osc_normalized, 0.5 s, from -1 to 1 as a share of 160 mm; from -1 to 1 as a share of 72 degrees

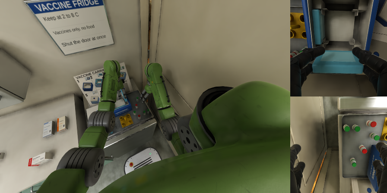R 445 -250 1055, 0 0 -100, 0 100 0, 126, tips 18 -74 147, 18 74 147, -18 74 147, -18 -74 147. L 589 -58 1038, 0 0 -100, 100 0 0, 47, tips 18 31 147, 18 -32 147, -18 -55 147, -18 53 147. Base. Camera 98 -33 1660, 50 -24 -83, -44 -90 0

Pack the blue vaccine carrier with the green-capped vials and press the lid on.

[0.000, 0.000, 0.000, 0.000, 0.000, 0.000, -1.00, 0.000, 0.000, 0.000, 0.000, 0.000, 0.000, 0.000, 0.000, 0.000, 0.000, 0.000, 0.000, 0.007, 0.003, -0.138, 0.000, 0.000, 0.000, 0.27, 0.000, 0.000, 0.000, 0.000, 0.000, 0.000, 0.000, 0.000, 0.000, 0.000, 0.000, 0.000, 0.000, 0.000, 0.000]
